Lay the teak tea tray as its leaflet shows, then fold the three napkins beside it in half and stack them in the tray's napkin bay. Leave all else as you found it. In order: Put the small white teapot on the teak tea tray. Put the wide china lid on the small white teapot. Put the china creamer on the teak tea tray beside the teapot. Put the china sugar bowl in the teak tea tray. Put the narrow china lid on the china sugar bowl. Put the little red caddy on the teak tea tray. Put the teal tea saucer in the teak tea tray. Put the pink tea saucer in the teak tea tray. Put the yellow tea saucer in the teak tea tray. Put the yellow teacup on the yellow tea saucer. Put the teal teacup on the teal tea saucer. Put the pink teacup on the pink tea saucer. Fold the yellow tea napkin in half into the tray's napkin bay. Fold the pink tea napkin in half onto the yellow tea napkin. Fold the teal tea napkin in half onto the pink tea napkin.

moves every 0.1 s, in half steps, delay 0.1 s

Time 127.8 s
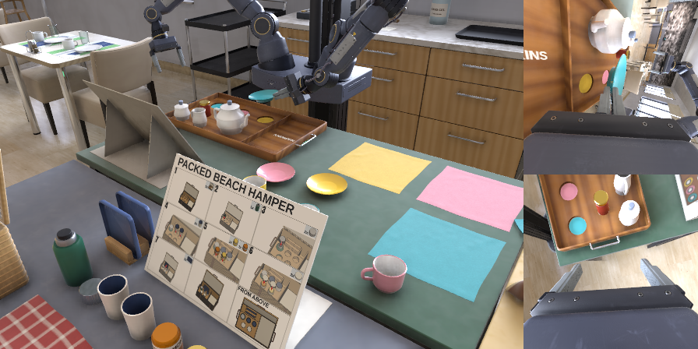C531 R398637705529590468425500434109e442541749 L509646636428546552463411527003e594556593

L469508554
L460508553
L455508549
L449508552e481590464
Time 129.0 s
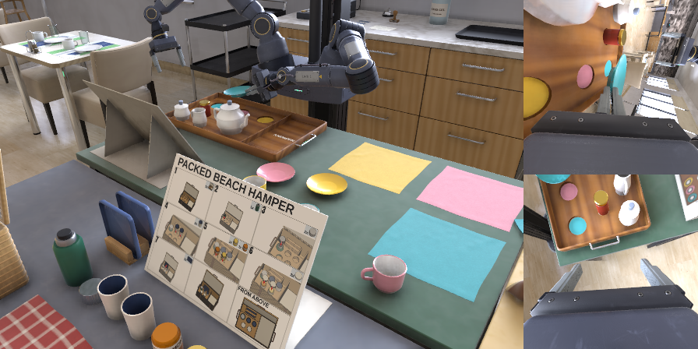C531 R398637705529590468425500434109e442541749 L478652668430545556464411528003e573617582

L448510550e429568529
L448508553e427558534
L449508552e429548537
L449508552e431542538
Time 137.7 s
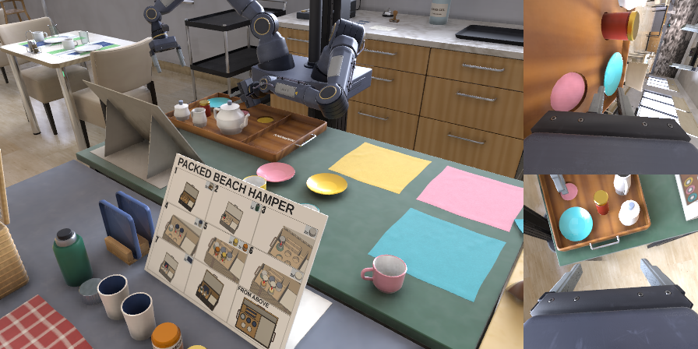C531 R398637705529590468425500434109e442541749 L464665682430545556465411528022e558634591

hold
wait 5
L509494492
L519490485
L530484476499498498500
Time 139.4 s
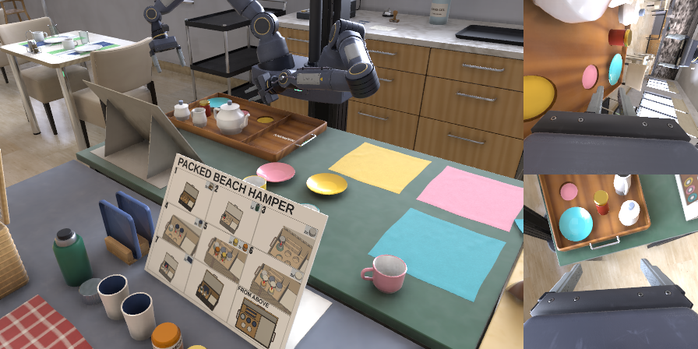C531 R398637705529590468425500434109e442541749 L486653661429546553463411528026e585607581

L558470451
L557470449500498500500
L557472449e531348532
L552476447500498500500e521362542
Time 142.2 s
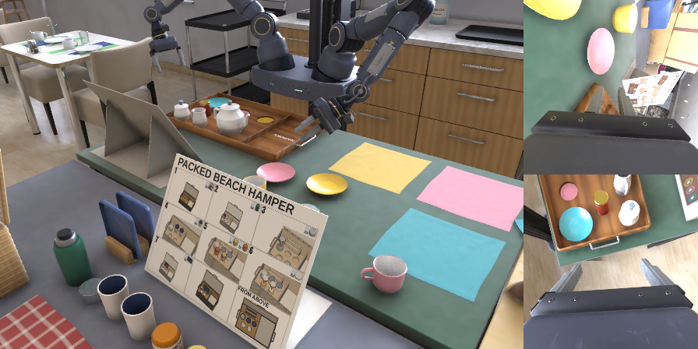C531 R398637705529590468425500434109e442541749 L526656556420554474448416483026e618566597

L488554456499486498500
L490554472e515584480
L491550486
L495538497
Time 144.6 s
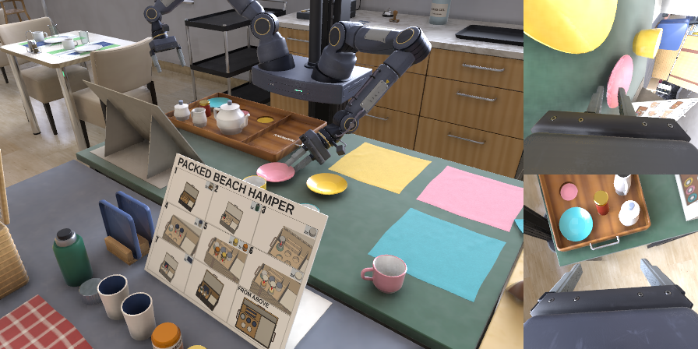C531 R398637705529590468425500434109e442541749 L519675548422555470449416480026e617590589

L493498498
L497498500
hold
hold
hold
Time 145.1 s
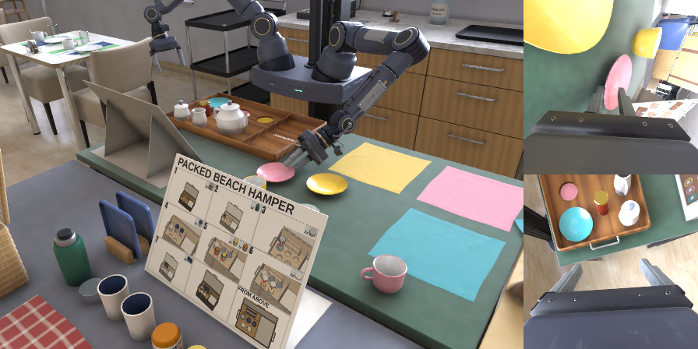C531 R398637705529590468425500434109e442541749 L518675547422555470449416480026e616590589

hold
L500500503
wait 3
L501498502500500500474
hold
L501498502
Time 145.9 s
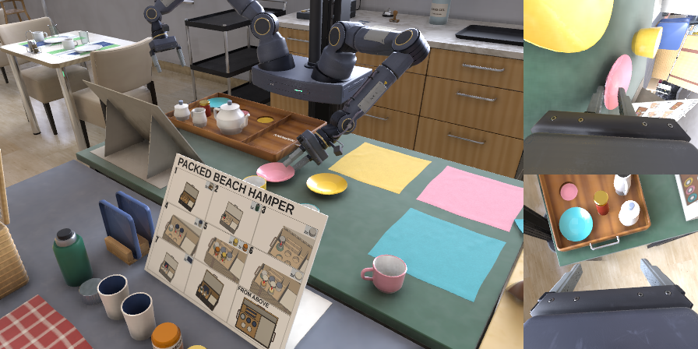C531 R398637705529590468425500434109e442541749 L517675548422555470449416480026e616590589

hold
hold
hold
hold
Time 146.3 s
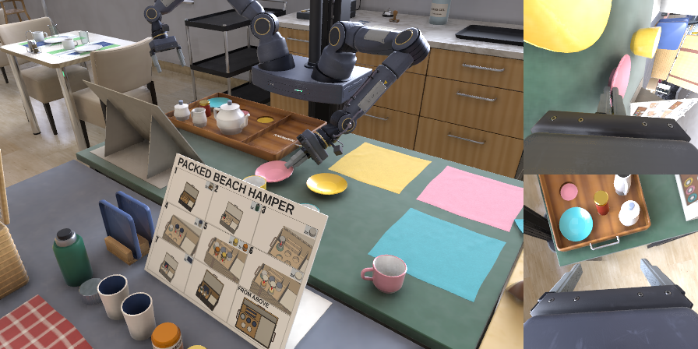C531 R398637705529590468425500434109e442541749 L517675548421554469450416480003e617591589

hold
L504498502
L504494502
L505486503e509492505
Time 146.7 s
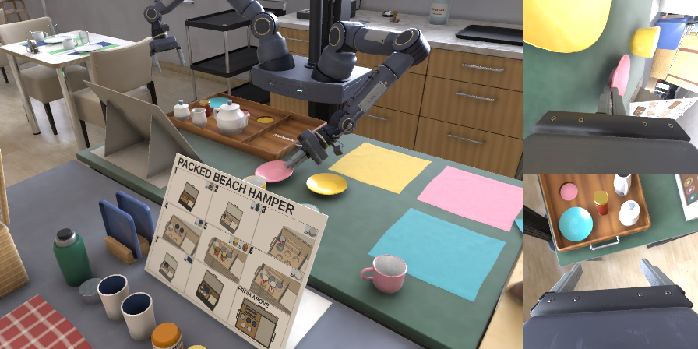C531 R398637705529590468425500434109e442541749 L517674547421553469450415480002e616590589

L507480505e511486507
L507470505e505472506
L505464503e499462506
L504464502e497464505
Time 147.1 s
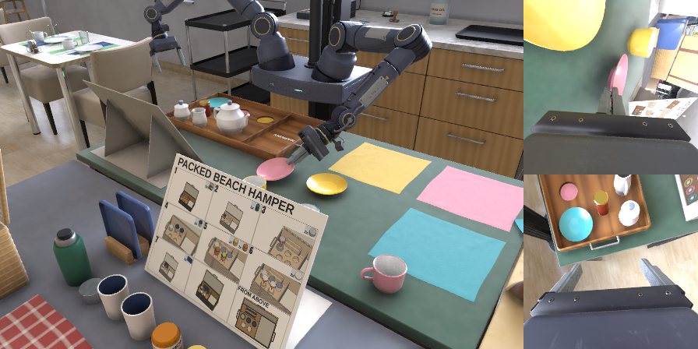C531 R398637705529590468425500434109e442541749 L518670548422555470449417479002e618585590

L504470502e495468504
L503478503e494478502
L503484503e497484503
Le498492501
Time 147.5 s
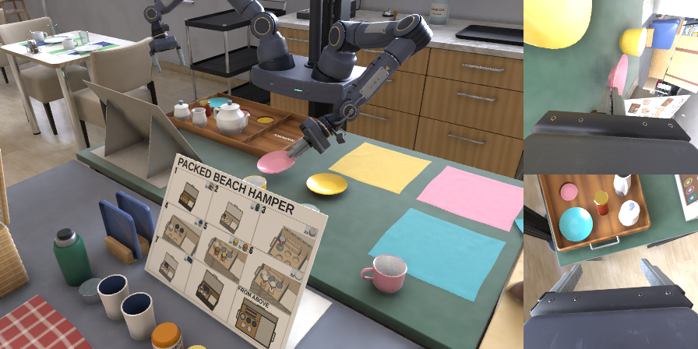C531 R398637705529590468425500434109e442541749 L519664548422555470449416480002e617580591

hold
hold
hold
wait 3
L508490507498502501500
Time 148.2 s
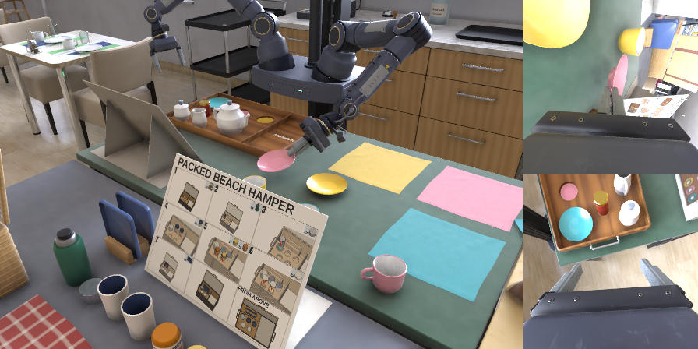C531 R398637705529590468425500434109e442541749 L519664548422555470449416480002e617579591

L513482513498506501500
L521472519498510501500
L523464525498514504500
L529458536498516504500
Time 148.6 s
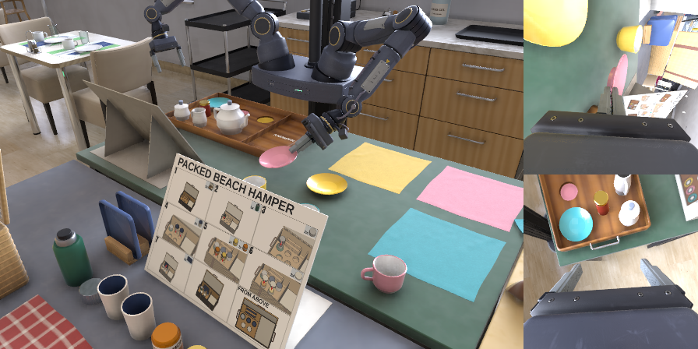C531 R398637705529590468425500434109e442541749 L522660551420554473449416483002e615569593

L529456546498520504500
L523462556500524503500
L513472561501526504500
L503482570501528504500
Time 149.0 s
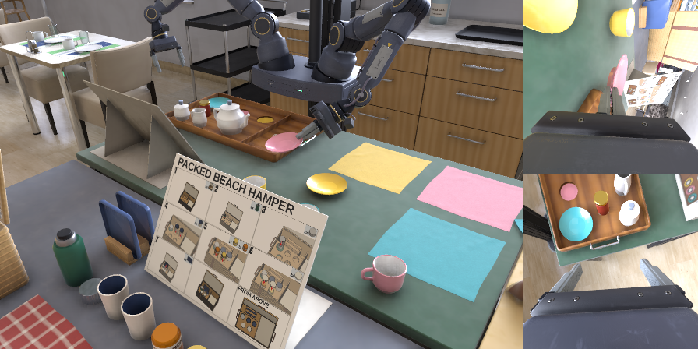C531 R398637705529590468425500434109e442541749 L527652560416552485449415491002e613558598

L496490575500528503500
L493494578500528503500e495490504
L490496580501528502500e497494503
L492496579501528502500
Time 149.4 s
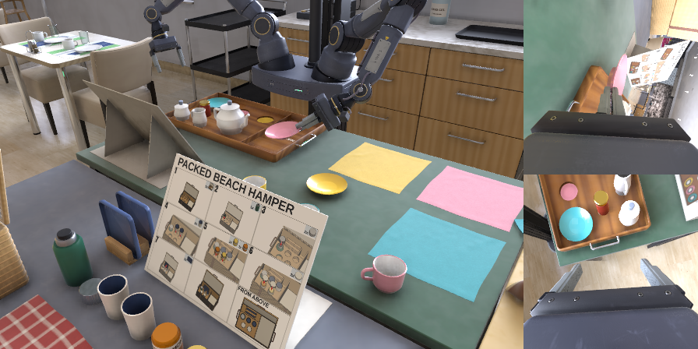C531 R398637705529590468425500434109e442541749 L526651576414550502450414501002e613556600

L493496580500528503500
L493496578500526503500
L495496579501526502500
L493494580501528502500
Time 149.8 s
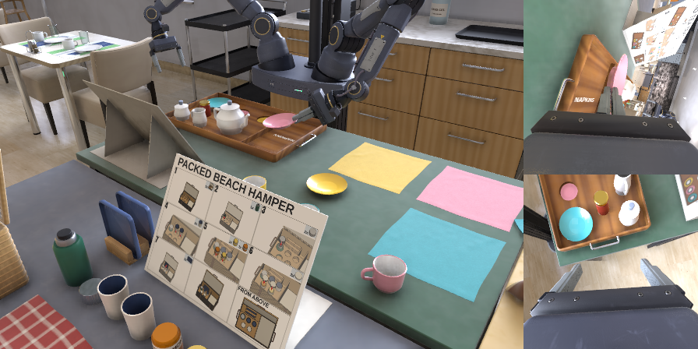C531 R398637705529590468425500434109e442541749 L524650594415549520452413511002e610554600

L495494579500528503500e489498496
L495496579500528503500e491500495
L496496581501528502500e487502493
L495496579501528502500e481500492
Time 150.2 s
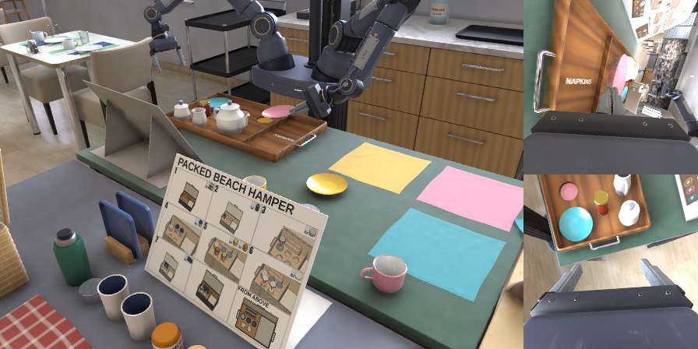C531 R398637705529590468425500434109e442541749 L523649610421549537456413520002e608554599

L495494579501528502500e480500491
L494496575500528503500e478504489
L491496574500528503500e473506486
L484500569501522502500e472512484
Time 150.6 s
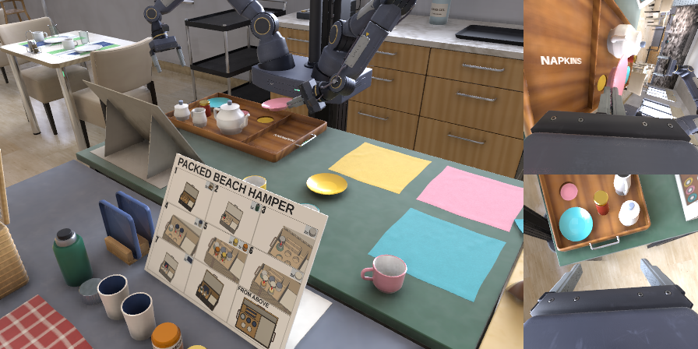C531 R398637705529590468425500434109e442541749 L521649624428548550461412528002e603554597

L473502565501516502500e471518480
L464504560e473528476
L454506555500504500500e472536471
L450508553500502500500
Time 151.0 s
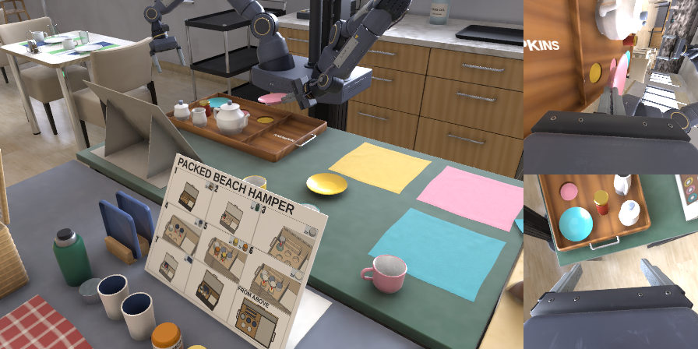C531 R398637705529590468425500434109e442541749 L513650638433547558465412531002e597560592

L448508550501502502500
L446508551
L448508550501502502500
L448508550e462568472
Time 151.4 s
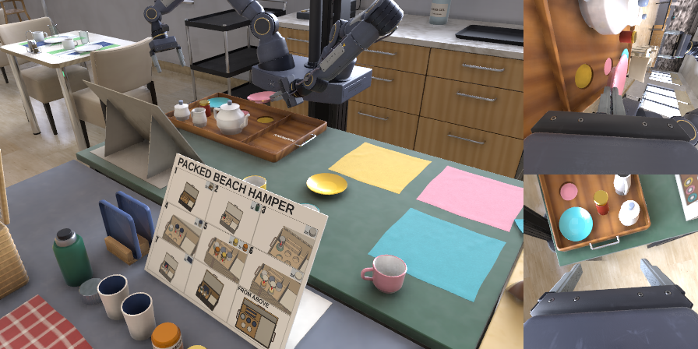C531 R398637705529590468425500434109e442541749 L503652647434547559465412531002e589570585

L445508550e457574476
L445508550500502500500e451578481
L446508551e451578483
L447508548500502503500
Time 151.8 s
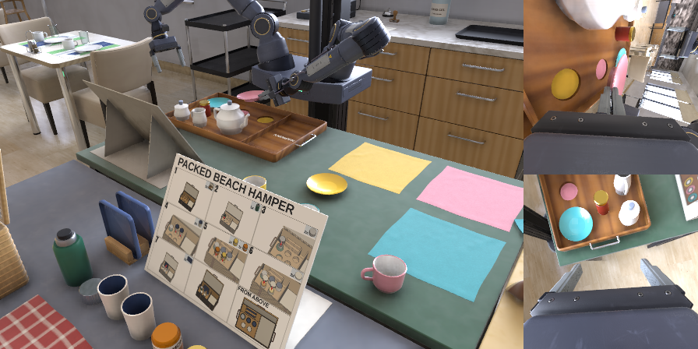C531 R398637705529590468425500434109e442541749 L491654658435547560465412532002e579586581

L451514547
L461524537
L471538528
L487546513
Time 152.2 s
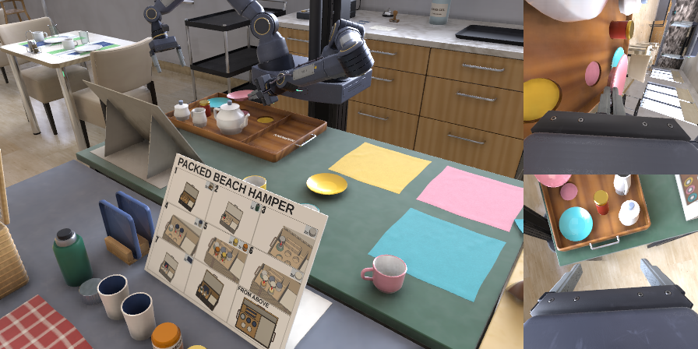C531 R398637705529590468425500434109e442541749 L481660667435546560466411532002e570602581

L497546505
L503538500
L503528500
L503514500
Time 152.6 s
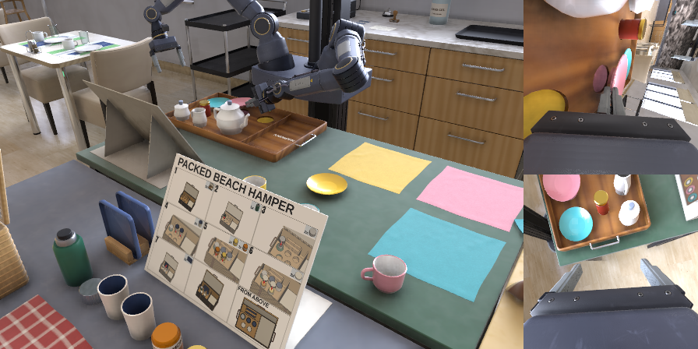C531 R398637705529590468425500434109e442541749 L480668668435546560466411532002e570611581

L503502500500502500500
L503498500
hold
hold
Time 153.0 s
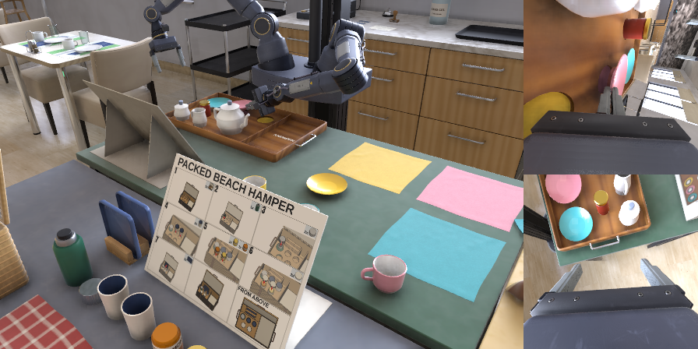C531 R398637705529590468425500434109e442541749 L480669668436547561466412533002e569610581

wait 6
L503498497
hold
hold
hold
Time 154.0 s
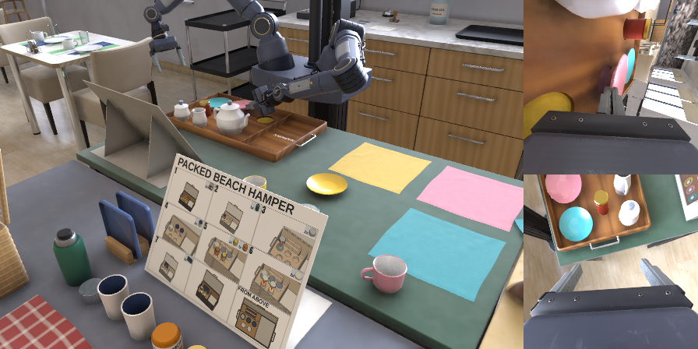C531 R398637705529590468425500434109e442541749 L480669667436547561467412532002e569609581

hold
L503500500
L501502502501500502500
L501504502
L503504500
L503504500
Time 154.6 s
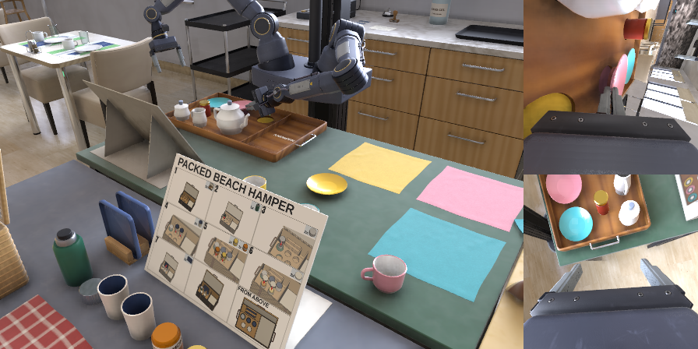C531 R398637705529590468425500434109e442541749 L480669668436546561467411532002e569611582

L503504500
L503504503503500500500
L501504502
L503504500
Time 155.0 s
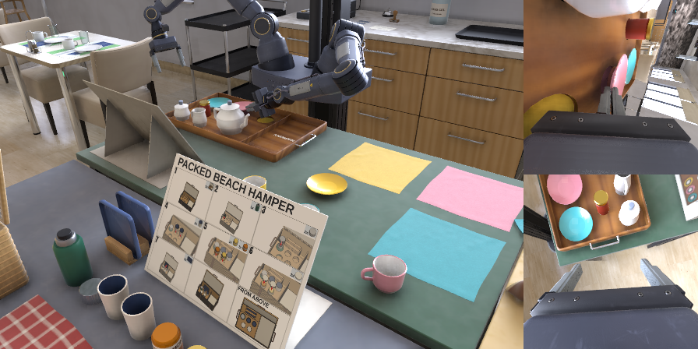C531 R398637705529590468425500434109e442541749 L480671668436546561467411531002e569612582

L503504500
L503504500
L503504500
L503504500
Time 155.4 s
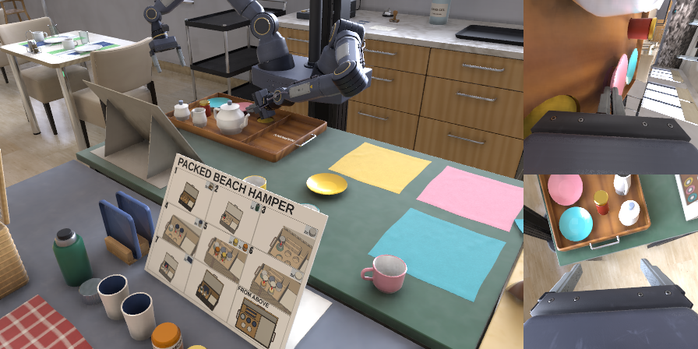C531 R398637705529590468425500434109e442541749 L481672668436546561467411531002e569613582

L501504502
L501504502
L503498500
hold
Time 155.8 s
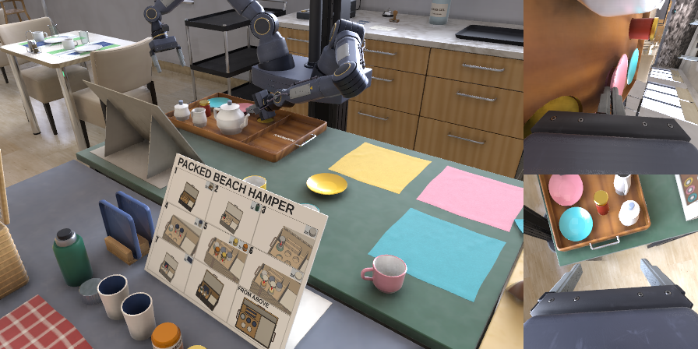C531 R398637705529590468425500434109e442541749 L481673668436545561467411531002e569613582

L501496502
hold
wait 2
L501498502500500500515
L501498502500500500507
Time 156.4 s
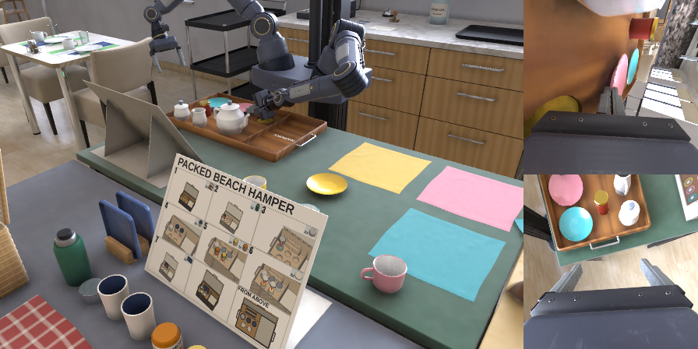C531 R398637705529590468425500434109e442541749 L481673668436546561467411531002e569613582

hold
hold
hold
hold
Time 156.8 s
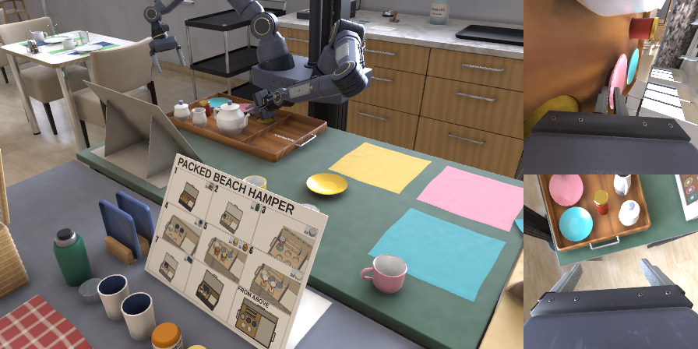C531 R398637705529590468425500434109e442541749 L481672668436546561466411531008e569613582

L502500499500500500505
hold
hold
hold
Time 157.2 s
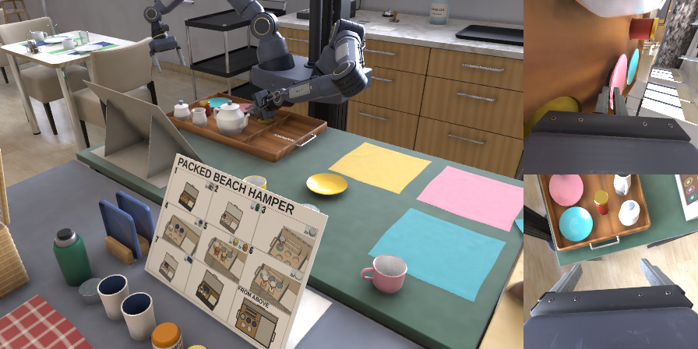C531 R398637705529590468425500434109e442541749 L480673668436546561466411531013e569613582

L501498502498500501505
hold
hold
hold
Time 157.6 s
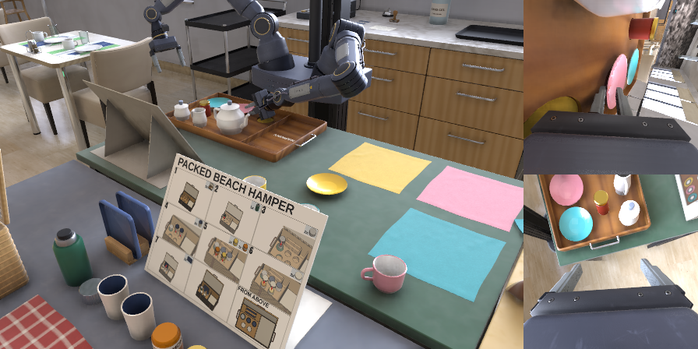C531 R398637705529590468425500434109e442541749 L480673668436546561467411532018e569613582

L501500502
hold
L501498502500498500503
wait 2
L504498499
